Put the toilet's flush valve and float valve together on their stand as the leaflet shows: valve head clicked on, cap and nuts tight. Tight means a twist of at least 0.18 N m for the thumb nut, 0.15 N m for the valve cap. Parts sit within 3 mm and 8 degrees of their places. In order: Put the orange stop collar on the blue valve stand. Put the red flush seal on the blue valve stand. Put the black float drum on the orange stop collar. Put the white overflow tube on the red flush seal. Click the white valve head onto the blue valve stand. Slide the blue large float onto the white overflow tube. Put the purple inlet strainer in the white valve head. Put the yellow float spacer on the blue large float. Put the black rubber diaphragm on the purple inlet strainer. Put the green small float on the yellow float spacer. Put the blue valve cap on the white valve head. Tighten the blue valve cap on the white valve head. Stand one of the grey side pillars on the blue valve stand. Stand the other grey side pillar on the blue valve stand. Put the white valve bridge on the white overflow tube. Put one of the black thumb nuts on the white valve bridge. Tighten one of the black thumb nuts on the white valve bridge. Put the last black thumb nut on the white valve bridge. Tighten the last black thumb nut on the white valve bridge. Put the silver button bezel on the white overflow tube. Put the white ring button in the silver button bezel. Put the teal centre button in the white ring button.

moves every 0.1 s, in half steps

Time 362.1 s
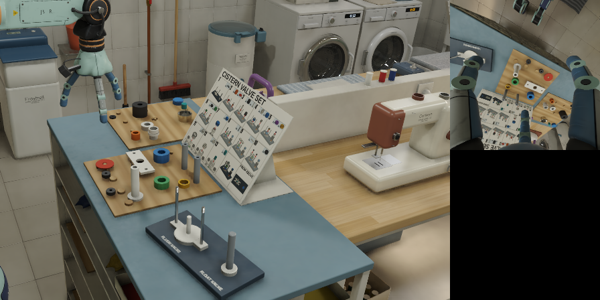C527 R425637568500600500456500590142t500418647i571541647m429541647e363576507

hold
R500494500
R500480500e500482500
R500462500e500464500
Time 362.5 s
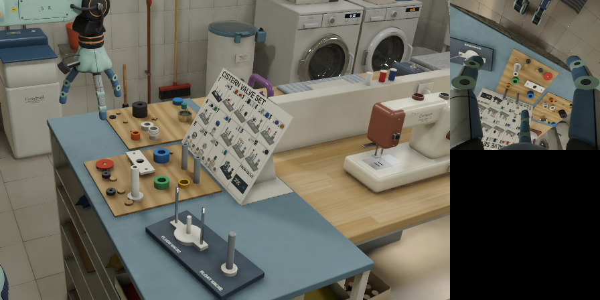C527 R425633568501600500456500590142t500418647i571541647m429541647e363575507

R504452501e500454500
R504450501500500500500e500454500
R500452500e498454500
R498458500e498454500
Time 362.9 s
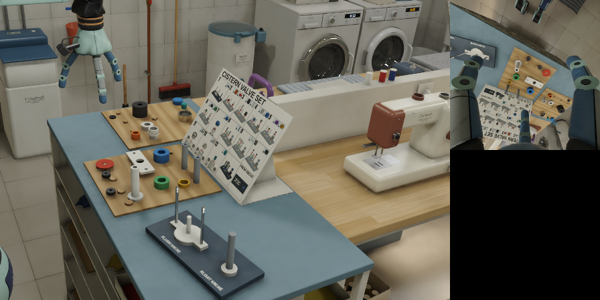C527 R425623568501600500456500590142t500418647i571541647m429541647e363565507

R500466500e500454502
R500482500e500456502
R500498500
hold
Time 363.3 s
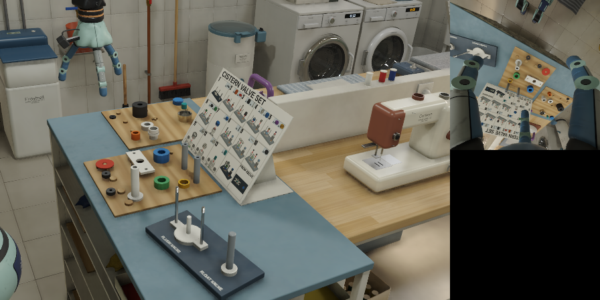C527 R426620568500600500456500590142t500418647i571541647m429541647e363557507

hold
hold
hold
hold
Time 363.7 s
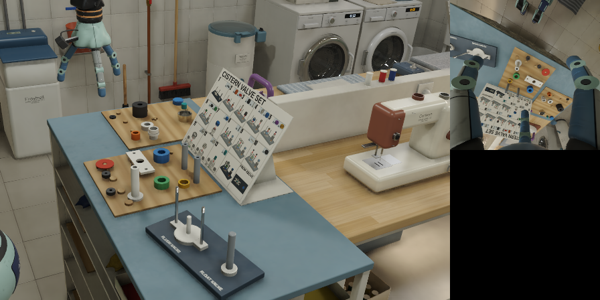C527 R425620568501600500456500590142t500418647i571541647m429541647e363557507

hold
B501501500
hold
hold
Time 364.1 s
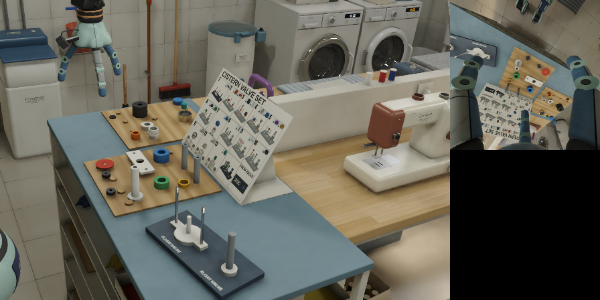C527 R425620568501600500456500590142t500418647i571541647m429541647e363557507

B501501500
B501502500
B502503500
B502504500
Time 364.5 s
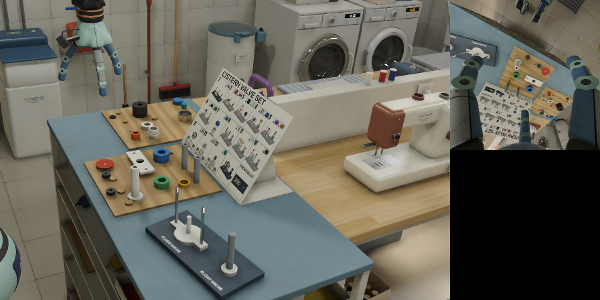C527 R425620569501600500456500590142t500418647i571541647m429541647e363557508

B503505500
B503505500
B504505500
B504506500
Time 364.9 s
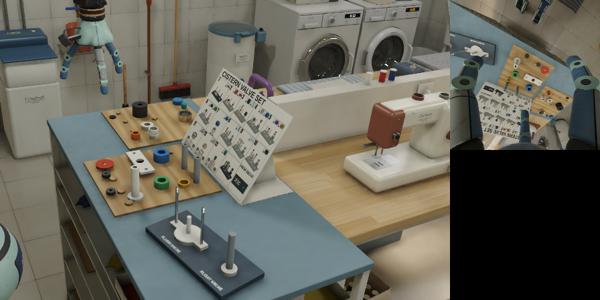C527 R425620572501600500456500590142t500418647i571541647m429541647e363557511

B504507500
B505508500
B505508500
B505508500
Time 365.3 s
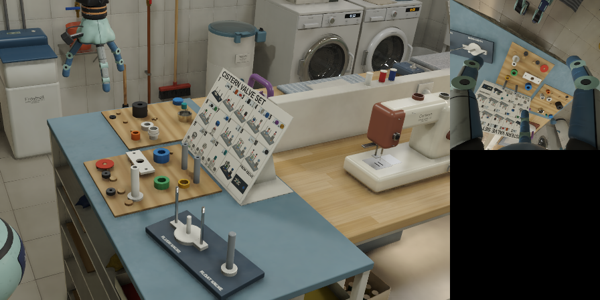C527 R426620576501600500456500590142t500418647i571541647m429541647e364557515

B505508500
B506509500
B506509500
B506509500
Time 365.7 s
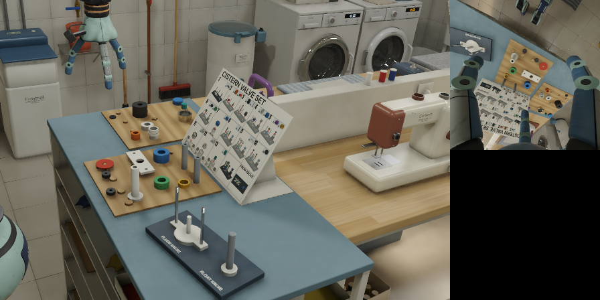C527 R426620581501600500456500590142t500418647i571541647m429541647e364557519

B506509500
B506509500
B505508500
B505508500
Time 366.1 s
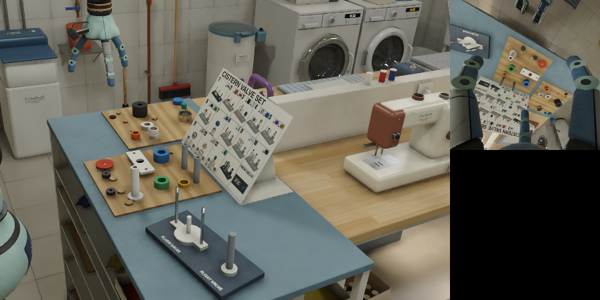C527 R427620585501600500456500590142t500418647i571541647m429541647e365557524

B506509500
B506509500
B505508500
B504507500
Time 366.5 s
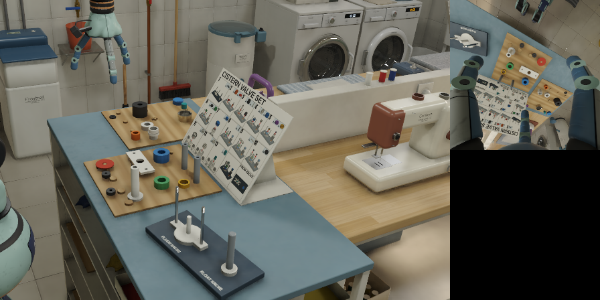C527 R428620590501600500456500590142t500418647i571541647m429541647e365557528

B504507500
B504506500
B504506500
B504505500
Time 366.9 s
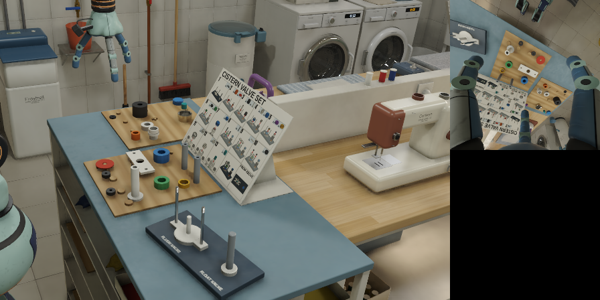C527 R428620592501600500456500590142t500418647i571541647m429541647e366557531

B503504500
B502504500
B502503500
B502502500
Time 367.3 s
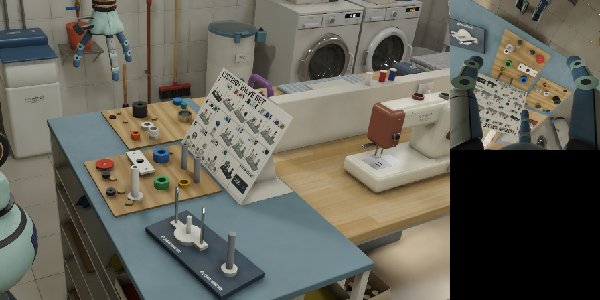C527 R428620594501600500456500590142t500418647i571541647m429541647e366557533

hold
B500501500
hold
hold
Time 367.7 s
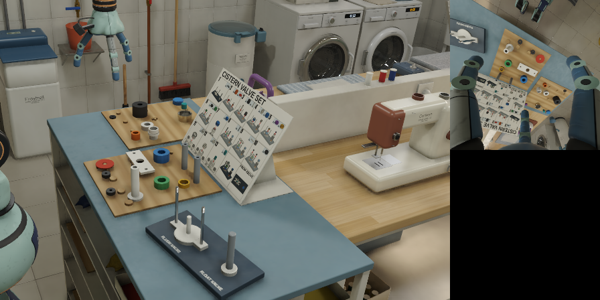C527 R428620595501600500456500590142t500418647i571541647m429541647e366557534

hold
hold
hold
hold
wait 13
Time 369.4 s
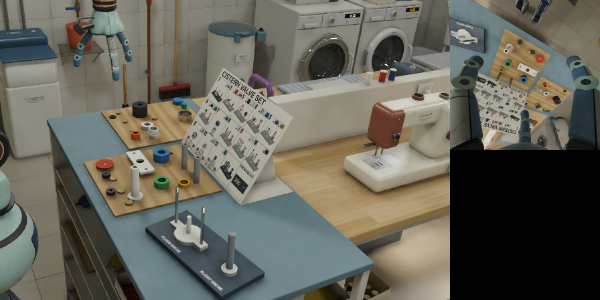C527 R428620595501600500456500590142t500418647i571541647m429541647e366557534

R501504506t500501500
R503512515t500502500i499499500m501499500
R503520525500498500500t500506502i492495503m508495503
R501526535t500504500i496498500m504498500
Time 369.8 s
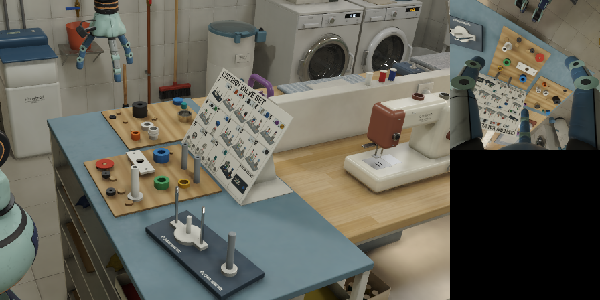C527 R429623599501600500455500589138t500422648i567538648m433538648e368557535

R501538547500496500500t500502501i498499501m502499501
R502546560500496500500t500511502i487493503m513493503
R502548570500496500500t500502499i499499499m501499499
R503550576502494500500t500506498i496498498m504498498
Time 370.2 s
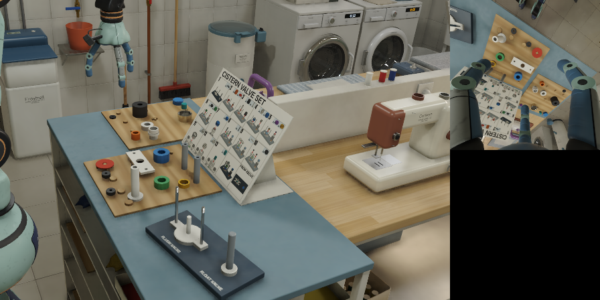C527 R429631610500600499453501588122t500429649i559534650m441534650e375559544

R505552578502494500500t500503500i496498500m504498500
R507552577502496500500t500517502i479488502m521488502
R505556578502496500500t500502500i499500499m501500499
R504554574502494500500t500504498i499500497m501500497
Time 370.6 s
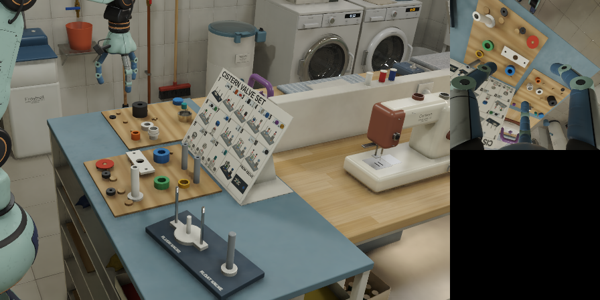C527 R431644629500600499449500586105t500437648i551530649m449530649e383563557

R502552572t500499498i501501498m499501498
R502554574500496498500t500514500i483490499m517490499
R504554574500494498500t500503499i498498499m502498499
R505556576502494500500t500503499i498499499m502499499
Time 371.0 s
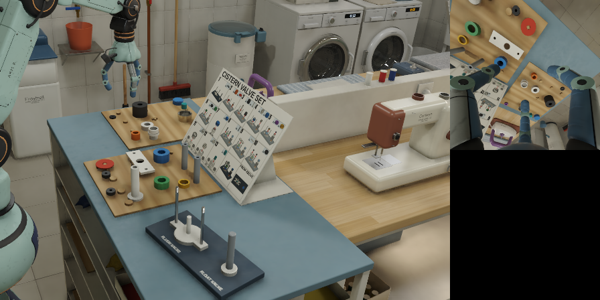C527 R431656645500600499446501584090t500444647i545526647m455526647e390570571

R506556575502496500500t500499499i502501499m498501499
R504556574502496500500t500507500i496498500m504498500
R502560570502494500500t500504500
R503566566502494498500t500509500i496497500m504497500
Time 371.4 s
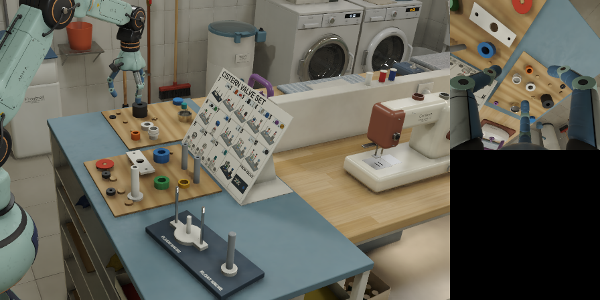C527 R433667659500600499443501582086t500448647i544525647m456525647e395580586

R504576560502494498500t500505500i496497500m504498500
R504580550502494500500t500510500i496497500m504498500
R506580534502494500500t500505500i496498500m504498500
R504572521t500505500i495498500m504497500
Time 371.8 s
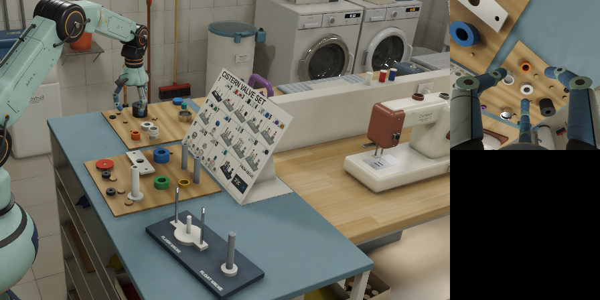C527 R434684670500600499439500579073t500457647i539522647m461523647e398592597

R502562511502496498500t500504500i495498500m504497500
R501554506t500505500i495497500m504497500
R499542504500498500500i496497500m505498500
R500532502500498500500t500507499i491495498m509495498
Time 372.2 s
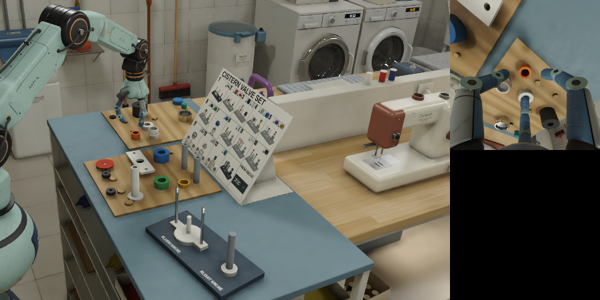C527 R434696672500600500437500578062t500462647i534520647m465520647e400598601

R500520500t500513497i483490495m517490495
R500510498t500499500i501500500m500499500
Rm495503501
Ri509505502m492505502
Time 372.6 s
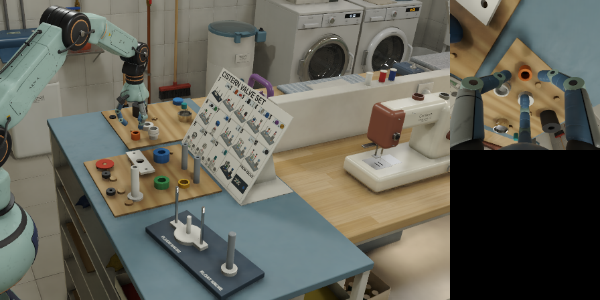C527 R434699672500600500437500578051t500465646i529516646m471516646e400599602

hold
hold
R500504502t500501500i499500500m501500500
R499510504t500500501i499500500m500500501
R500516502t500504499i495497499m505497499
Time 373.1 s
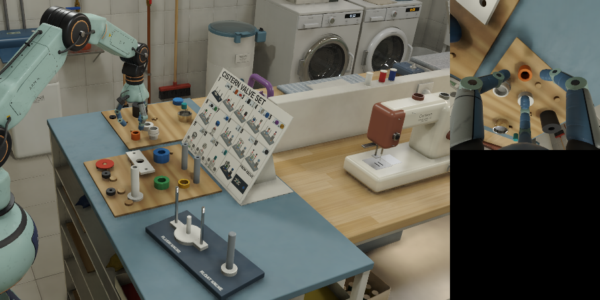C527 R434700672500600500437500578057t500463647i532518646m468518646e400600602

R500520500t500501500i500500501m500500501
R500528500t500505499i495497499m506497499
R500534502t500499500i500500501m500500501
R498532502t500503500i495497499m505497499
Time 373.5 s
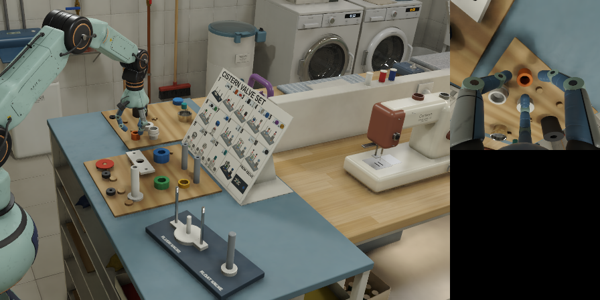C527 R434705673500600500437500578050t500467646i529517646m472516646e401602604

R498526500t500499500i500500501m500499500
R500518500t500501500m499500500
R500516500
R500510500
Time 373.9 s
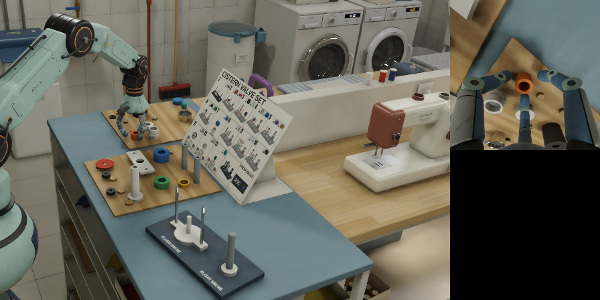C527 R433711673500600500437500578049t500467646i528516647m472516646e402605605

R500506500m499501500
hold
R500502500t500504500i495497499m504498500
hold
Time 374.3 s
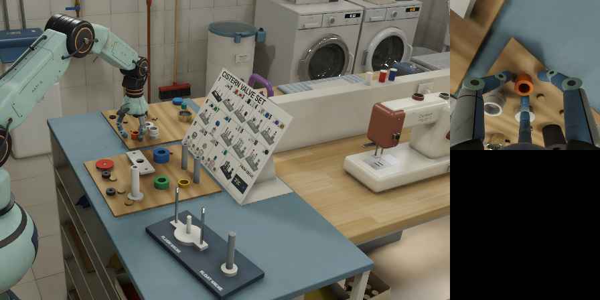C527 R433711673500600500437500578048t500468646i527516647m472516646e402605605

Rm504498500
Rt500504500i496498500m504498500
Ri496498500m504498500
Rt500504500m504498500
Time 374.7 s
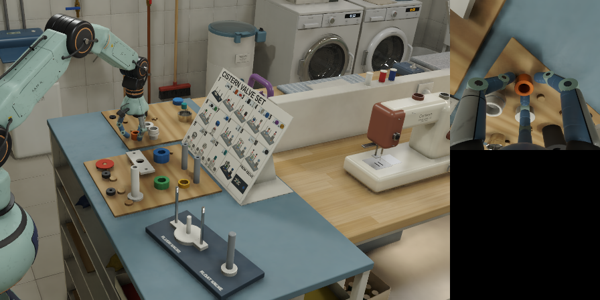C527 R433712673500600500437500578036t500473646i522513646m477513646e402605605

Rt500504500i496498500m504498500
Ri496498500m504498500
Rt500504500i496498500m504498500
Rt500499500i496498500m500499500
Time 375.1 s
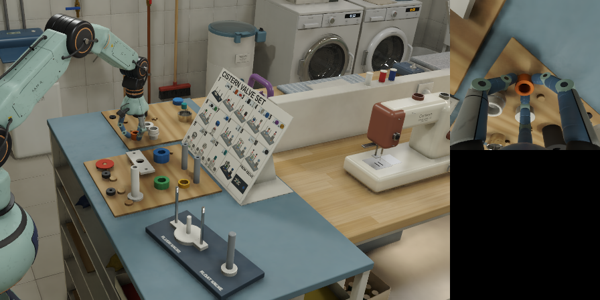C527 R433711673500600500437500578029t500477646i518511647m481512647e402605605

Rt500502499i497498498m504497498
Rt500508497i490494495m511493495
Rt500514494i484491491m518490490
Rt500515494i483490491m519490490
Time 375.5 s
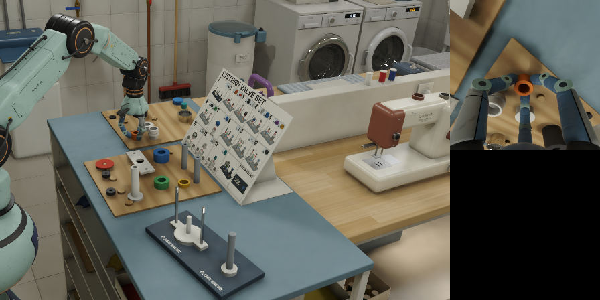C527 R433711673500600500437500578026t500477646i517509646m482511646e402605605

hold
R500494502m517489490
R498486502i483491491
R498474502
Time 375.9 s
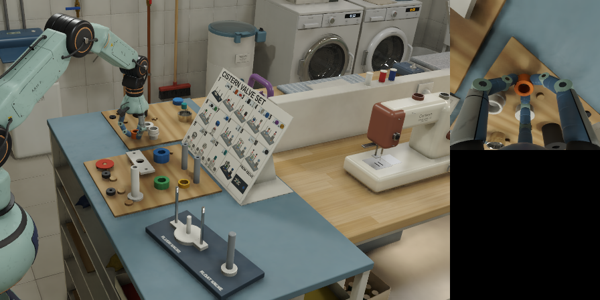C527 R433710673500600500437500578025t500478646i517509646m482511646e401604605

R498462500
R500444500500502500500
R498430500
R500420500500504500500
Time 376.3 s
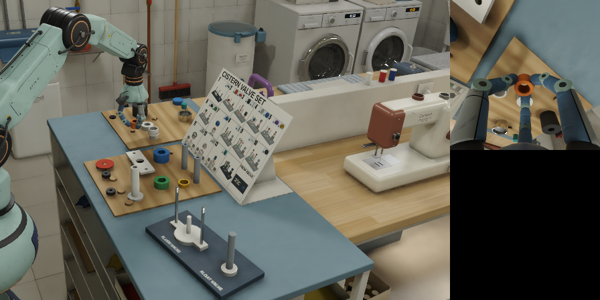C527 R433698673500600500438500578025t500478646i516509646m482511646e400599602

R503414496500504500500
R509412485500506500500
R516412469500508500500
R522420453500510502500i483492491m516488491
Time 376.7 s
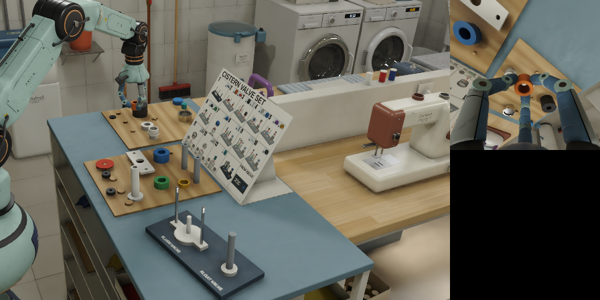C527 R435679670501600501441500581025t500478646i516509646m482511646e398590595

R529432438498514502500
R534452429498516500500
R542470421500518500500
R543482417500518500500
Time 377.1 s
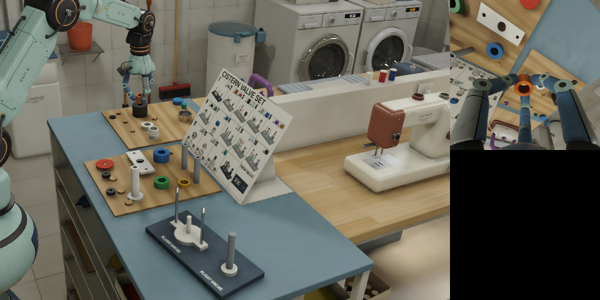C527 R442668654500600501452499588025t500478646i516509646m482511646e398580583

R544490415498518500500
R544494415498518500500
R541498416498518500500
R539498418498518500500
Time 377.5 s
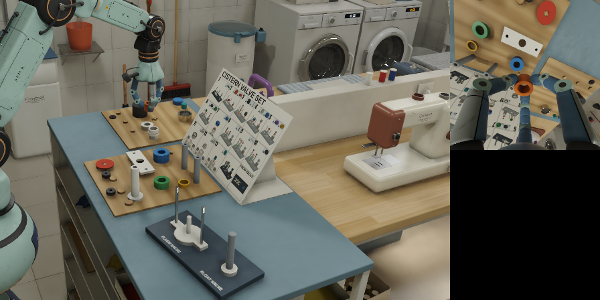C527 R451667636500600500464500593025t500478646i516509646m482511646e399574573

R541498418498518500500
R544500421498518500500
R547500420500518500500
R545500415500518500500
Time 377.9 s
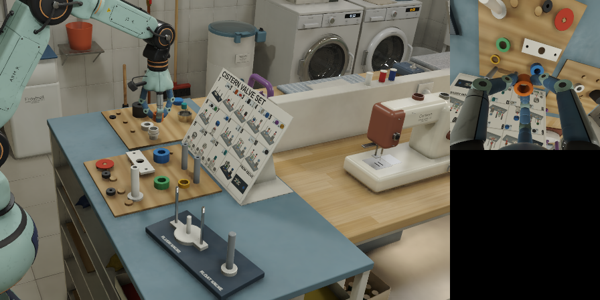C527 R460667618500600500477500597025t500478646i516509646m482511646e400571564

R544496413498518500500
R542496414498518500500
R542496414498518500500
R542496413498518500500
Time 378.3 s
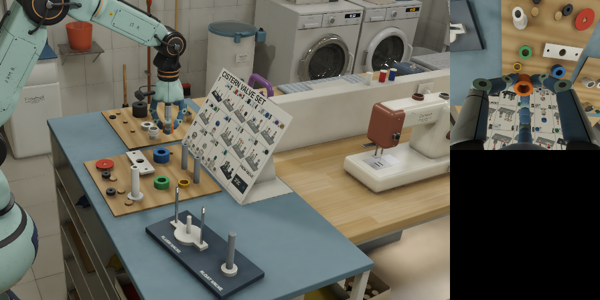C527 R469666598500600500491500600025t500478646i516509646m482511646e401569557

R545496409498518500500
R545496409500518500500
R540498414500518500500
R542498414498518500500
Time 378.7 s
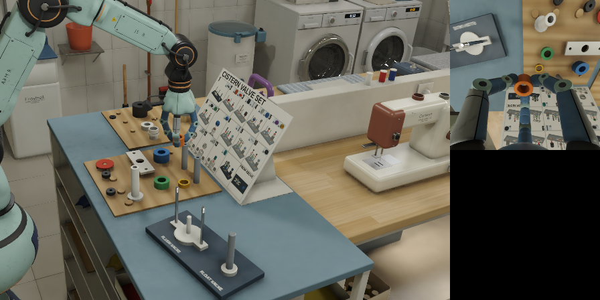C527 R478665579500600501504499600025t500478646i516509646m482511646e404569550

R544500413498518500500t500514494i485492492m516487491
R545500415498518500500
R548500414498518500500
R545500415498518500500
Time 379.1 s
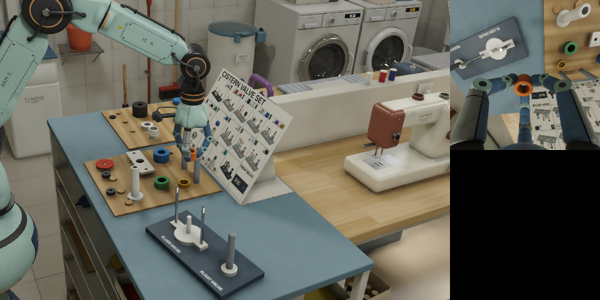C527 R488665559500600500518500598025t500478646i516509645m482510646e409571545

R542498414498518500500
R542496413500518498500
R547496409500518498500
R547496409498518500500
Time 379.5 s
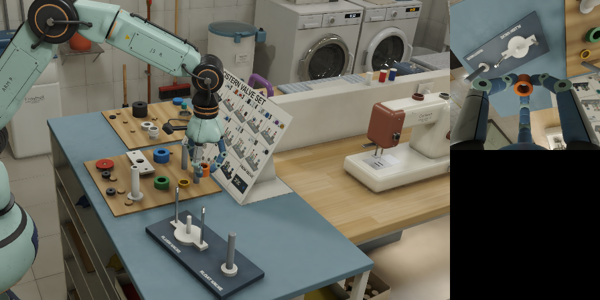C527 R497664540500600501532499595025t500478646i515509645m481510646e415574539

R546496411498518500500
R544496415498518500500
R541498416498518500500
R538498420498518500500
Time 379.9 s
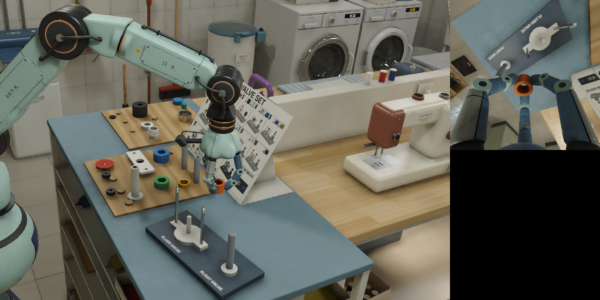C527 R507663521500600500544500590025t500478646i515509645m481510646e423580531

R535498425500516500500
R529504436500514498500
R527512448498512498500
R521518465498508500500
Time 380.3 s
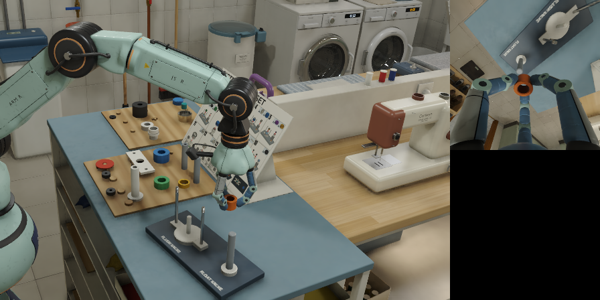C527 R513664506500600500554500584025t500478646i515509645m481510646e430587524

R514522480
R508522491
R502514498
R500508500
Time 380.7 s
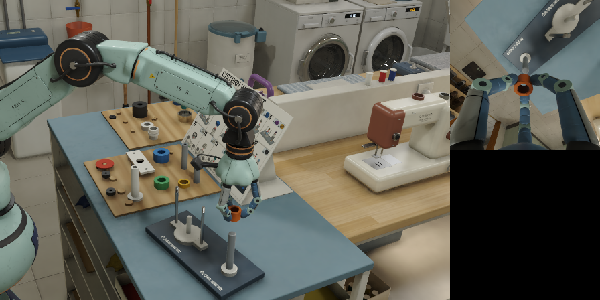C527 R515668504500600500555501583025t500478646i515509645m481510646e432590523

hold
hold
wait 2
R500504502
R500508502t499515493i486491492m517488490
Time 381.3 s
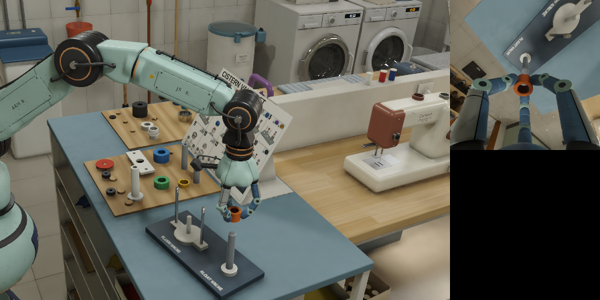C527 R515669504500600499555501583025t500478646i515509645m481510646e432590523

R502510502
R502512502
R502512502
R500510502
